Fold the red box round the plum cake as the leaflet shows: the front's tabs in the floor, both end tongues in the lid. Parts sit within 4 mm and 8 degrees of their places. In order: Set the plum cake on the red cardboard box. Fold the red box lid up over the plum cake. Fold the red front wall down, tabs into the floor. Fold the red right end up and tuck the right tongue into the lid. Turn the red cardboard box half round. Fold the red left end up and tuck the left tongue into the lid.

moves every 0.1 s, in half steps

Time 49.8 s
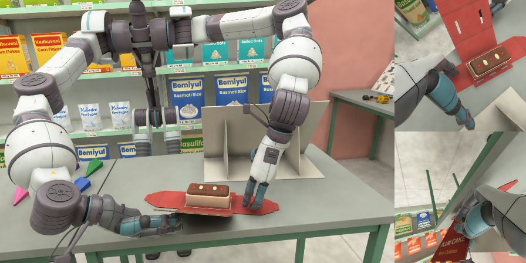C520 R479599364600496495506576565003t521546653i530570654m506570654e372534440 L535601409489579561527444578119t521514652i530370654m506370654e585486486

Re507464486 Lm498479496
Re511464488
Rm499500500e513466488
Re515466488 Lm498479495
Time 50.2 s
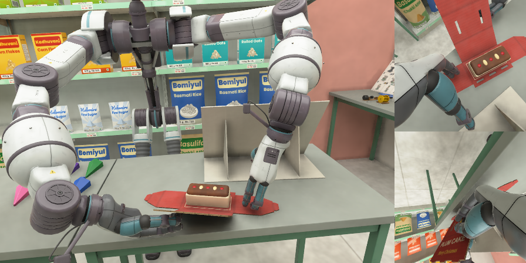C520 R479599364600496496506576565004t521546653i530570654m506570654e374526438 L535601409489578561527443578119t521514652i530370654m506370655e585486486

Re517466488
Re516470490
hold
hold
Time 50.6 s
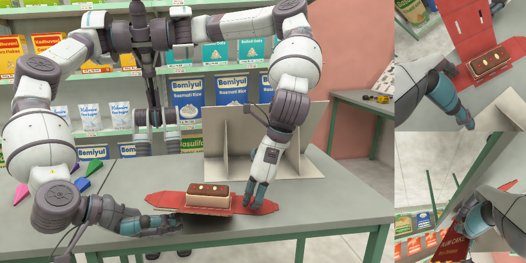C520 R479599364600496496506576565004t521546653i530570654m506570654e377521436 L535601409489578561527443578119t521514652i530370654m506370655e585486486

hold
R500498500504502500500
R500492504508504502500 L500512500
R500488509511504501500m500499501
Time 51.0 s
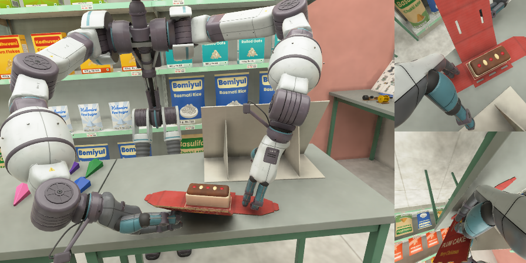C520 R479598365600497493507574567004t521546653i530570654m506571654e375519436 L535601409489578561527443578119t521514652i530370654m506369654e585486486

R499484511511504501500e473494500
R497484510512504499500
R497484510513504500500
R499486515513504500500m500499499
